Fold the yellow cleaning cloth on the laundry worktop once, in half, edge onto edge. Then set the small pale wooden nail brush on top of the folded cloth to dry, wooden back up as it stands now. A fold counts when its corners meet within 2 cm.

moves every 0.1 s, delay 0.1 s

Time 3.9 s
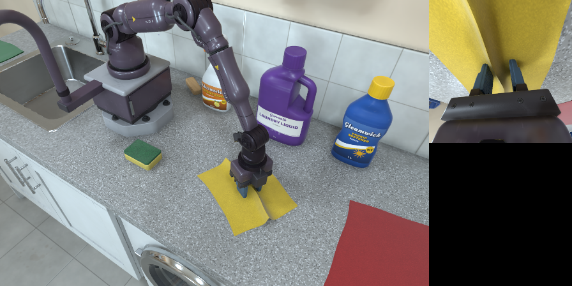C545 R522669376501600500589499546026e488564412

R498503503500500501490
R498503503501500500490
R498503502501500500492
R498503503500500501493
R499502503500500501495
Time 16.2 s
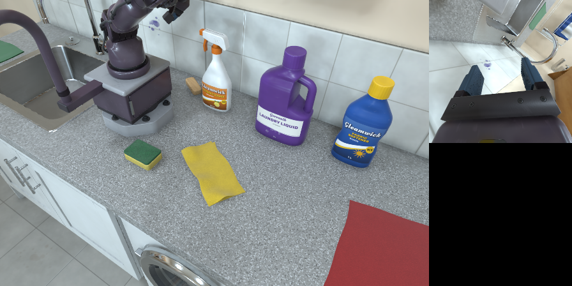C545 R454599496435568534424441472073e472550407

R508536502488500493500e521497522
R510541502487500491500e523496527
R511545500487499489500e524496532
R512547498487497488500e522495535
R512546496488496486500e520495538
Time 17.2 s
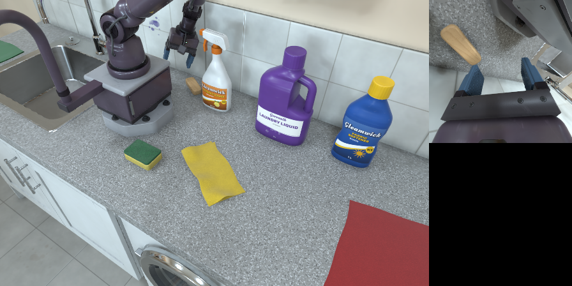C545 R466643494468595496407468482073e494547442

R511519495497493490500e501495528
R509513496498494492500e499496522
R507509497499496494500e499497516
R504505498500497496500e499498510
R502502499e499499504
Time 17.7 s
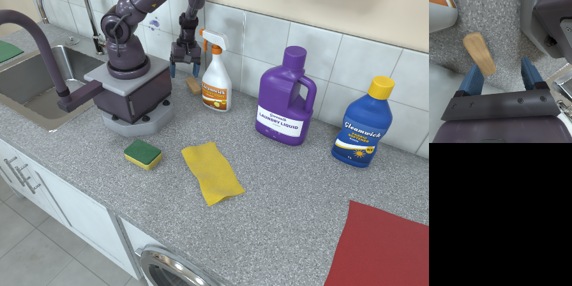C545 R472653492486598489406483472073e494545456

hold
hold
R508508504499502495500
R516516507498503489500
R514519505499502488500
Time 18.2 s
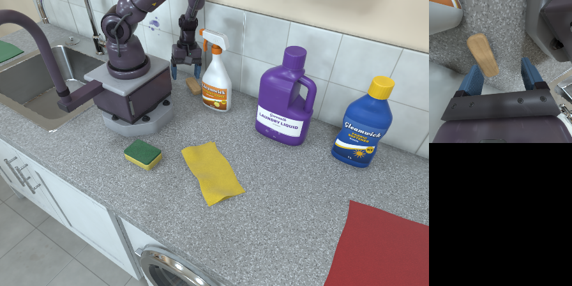C545 R474655492491599488405488471073e495545459

R509520503500501489500
R505519503501500490500
R504516502502500492500
R502509501501500495500
hold
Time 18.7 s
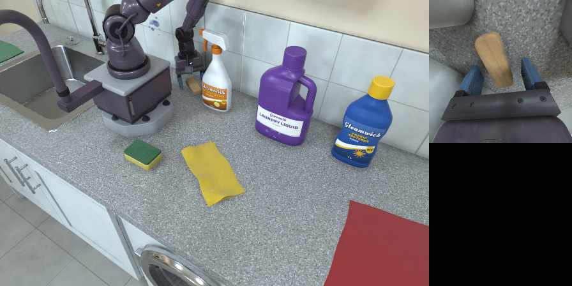C545 R479666494510599489404506473073e498553471

R500500500
R500500500500500500460
R500500500500500500460
R500500500500500500460
R500500500500500500460
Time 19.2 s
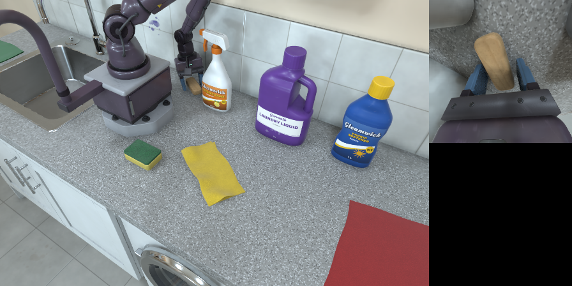C545 R479666494512599489404508473046e499554472

R500500500500500501490
R500500500500500501490
R500500500500500500490
hold
hold
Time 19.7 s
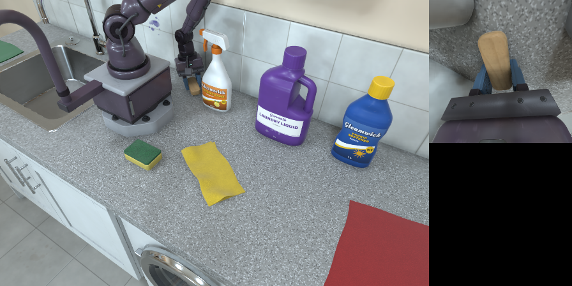C545 R479666494511599489404508473035e499554471

hold
hold
R491491498499500507500
R483483497499499514500
R480479499501498517500
R480478502503497518500
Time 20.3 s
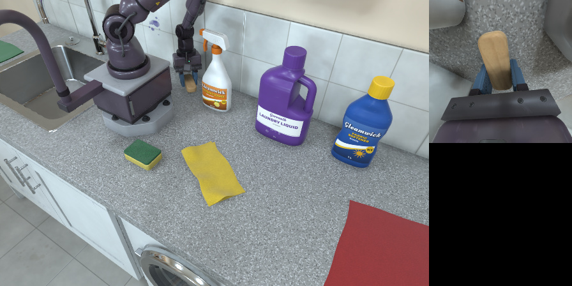C545 R474662493498599488404494472035e497549469

R481476504505496517500
R482475505507496517500
R484474506508499517500
R485472507508501516500
R487469507507504514500e497508458
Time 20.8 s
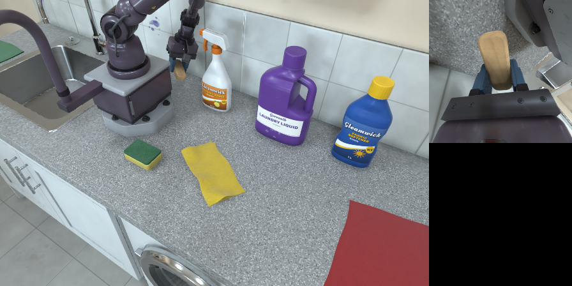C545 R464647496467594499411469466035e495546450

R489467506506507513500
R492466504505508511500
R495465503504508508500
R499464500503506505500
R502463496503504502500
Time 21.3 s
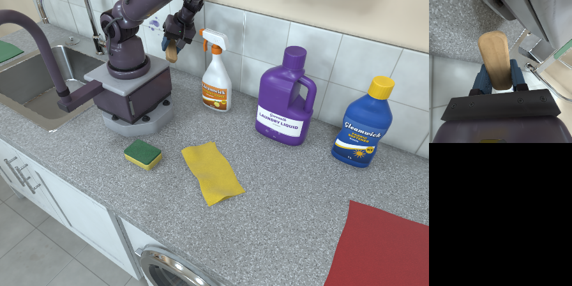C545 R460628498451586513415455473035e489546430

R505463491503501499500
R507464487502499496500e471497470
R510466481500499493500
R511469475498500492500
R511476467495503492500
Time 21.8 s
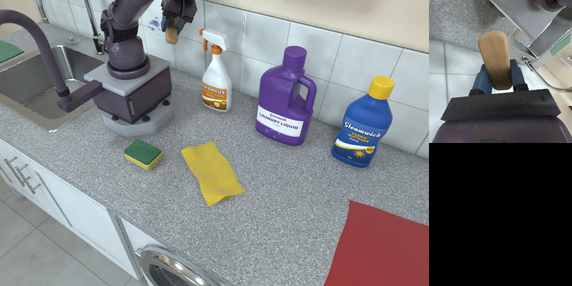C545 R464608491457589517412463472035e473543414

R512484461491506492500
R512492458488509492500
R512499458487510493500
R513504460486511494500
R515507462486511495500
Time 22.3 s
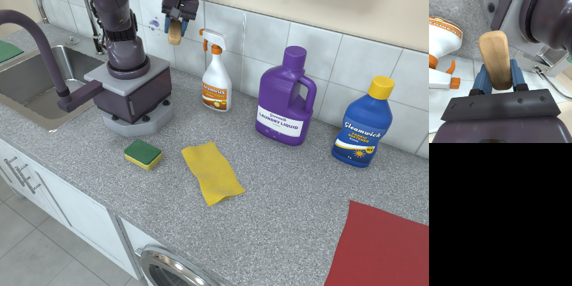C545 R470603470472596506404472490035e451543402

R516511463485511495500
R517514463484511494500
R519517462484509494500
R520520462484507494500
R521523462484505493500
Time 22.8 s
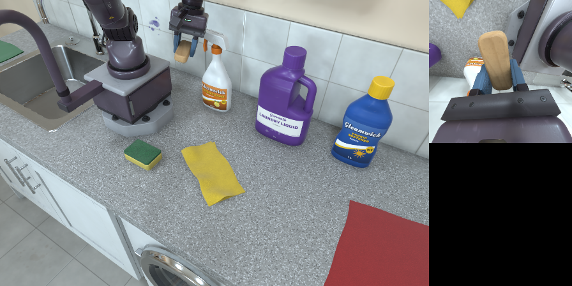C545 R479610450480597484403482515035e442539404

R521526463484502493500e513494509
R520528464486499493500e517499504
R519529464488497494500e518504501
R518529464490494495500e516509495
R517529464493491496500e512514489
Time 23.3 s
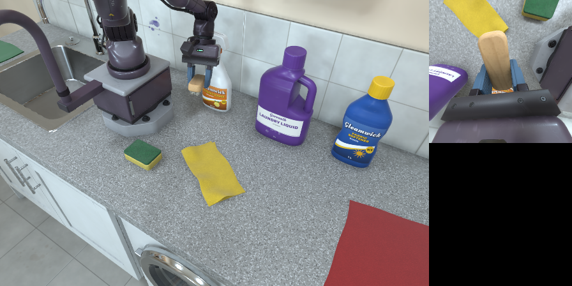C545 R490625430490592461402497517035e449537407

R515528464497489498500e503518485
R512527463501487499500
R508525463505486500500
R506522465508485501500
R504521469510486501500e481509490
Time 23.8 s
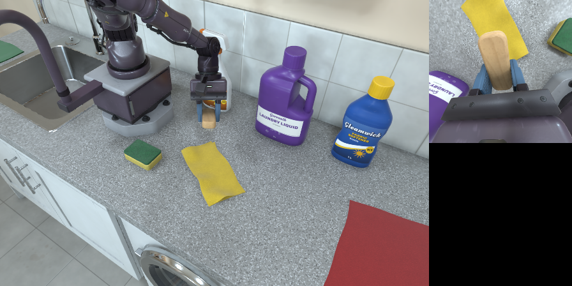C545 R496640411501593462400498494035e448546399

R501522472511486501500e488503496
R500526474512486501500e495505496
R500530477512488501500e500511493
R499534483509491500500e503521488
R499535490505494500500e504527486
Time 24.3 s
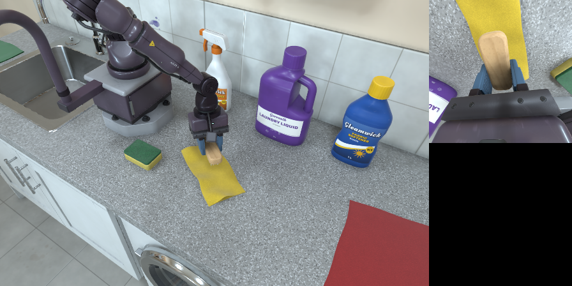C545 R497655397506599484405501470035e443551394

R500528495502496500500
R500518498
R500509500
hold
hold
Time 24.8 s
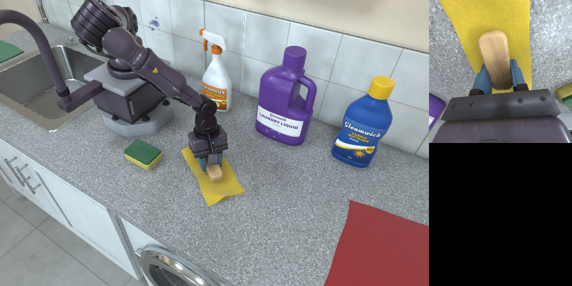C545 R497666395507599487406502465035e445561390

hold
hold
R500500500500500500532
hold
hold
hold
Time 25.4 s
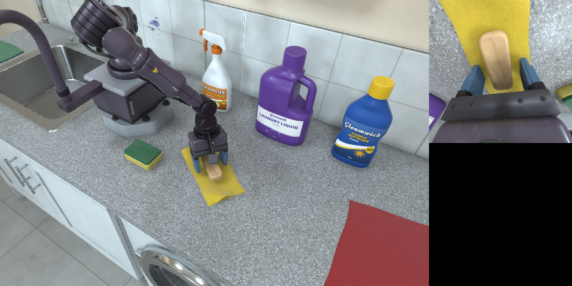C545 R497666395507599487406502465067e446561390

R500498500
R500487500
R500475500e496476511
R498464502e496464520
R496457504e496455529
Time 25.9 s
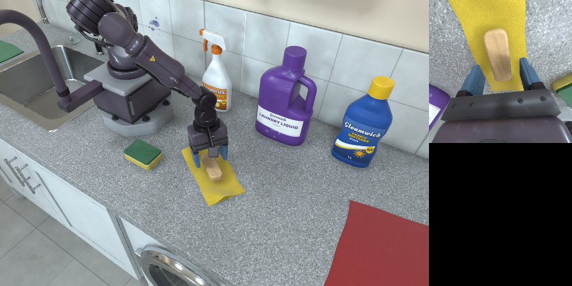C545 R496658395507599487406502465067e445556392

R493456507e496452537
R490458510e494455541
R490464510e493463539
R492472509e495473533
R495485505e497486519
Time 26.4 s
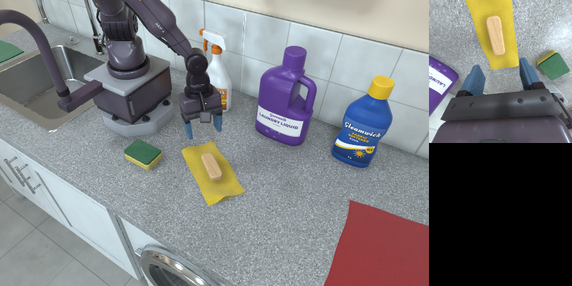C545 R492636399507599487406502465067e441532412

Re499496505
R500500500
R500500500
hold
hold
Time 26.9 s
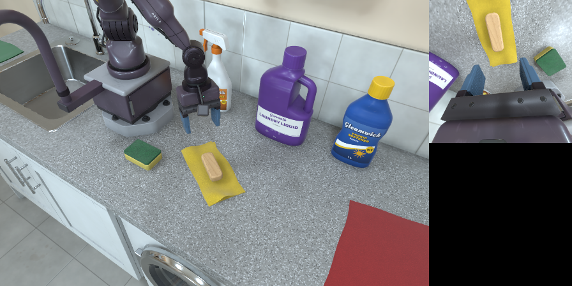C545 R491633400507599487406502465067e441528416

hold
hold
hold
hold
hold
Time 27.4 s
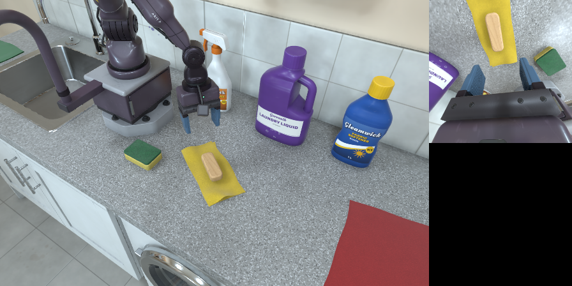C545 R491633400507599487406502465067e440528416

done
